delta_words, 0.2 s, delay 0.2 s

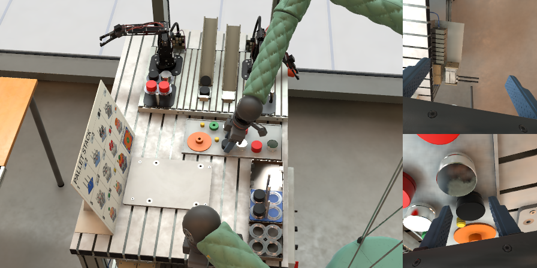R 92 1602 1251, -32 95 3, -10 0 -100, 54. L -2 1325 636, 0 100 0, -20 0 -98, 110. Base. Camera 1601, 0 78 63, 100 0 0

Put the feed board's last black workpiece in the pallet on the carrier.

R left 1 down 1 tipaway 0 close 40 L up 1 B500500500
